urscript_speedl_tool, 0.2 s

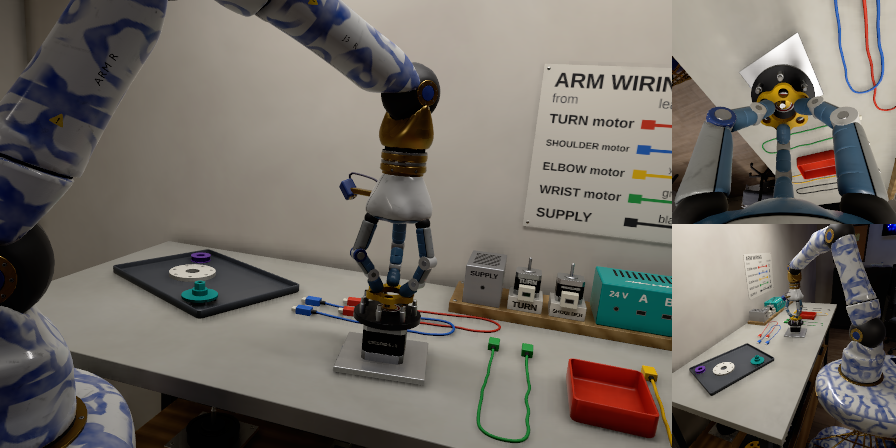R 91 232 716, -1 100 0, 95 1 32, 28, tips 0 -20 146, 20 11 146, -20 11 146. Base. Camera 346, 1 21 98, 100 -6 0

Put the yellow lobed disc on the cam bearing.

speedl(in_tool([-0.001, 0.002, 0.025, 0.03, 0.02, 0.00]), a=5)
rq_move(232)
set_thumb([0.000, 0.000, 0.000])
set_index([0.000, 0.000, 0.000])
set_middle([0.000, 0.000, 0.000])
set_base([0.000, 0.000, 0.00])
